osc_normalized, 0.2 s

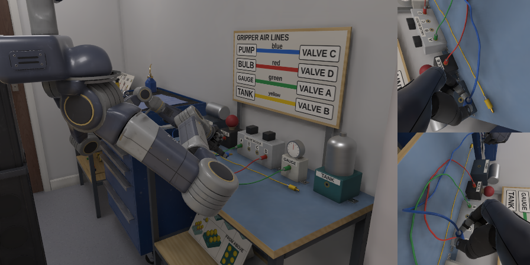R 524 -62 103, 67 -23 -71, 32 95 -1, 3, tips 16 33 124, 16 58 126, 7 45 63, -10 43 56, -22 42 51. L 566 357 88, 59 49 -65, -45 86 24, 2, tips 15 -35 124, 17 -59 125, 6 -45 63, -10 -43 56, -22 -41 51. Base. Camera -54 -874 495, 49 82 -30, 86 -52 -2

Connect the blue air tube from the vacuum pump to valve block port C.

[0.211, 0.160, -0.082, 0.005, 0.004, 0.218, 1.00, 0.007, 0.026, -0.012, 0.009, -0.024, -0.012, 0.000, 0.000, 0.000, 0.000, 0.000, 0.000, 0.000, 0.000, 0.000, 0.136, 0.019, -0.050, 0.027, 0.039, -0.233, 0.99, 0.004, 0.011, 0.001, -0.005, -0.009, 0.006, 0.000, 0.000, 0.000, 0.000, 0.000, 0.000, 0.000, 0.000, 0.000, 0.000, 0.000, 0.000]
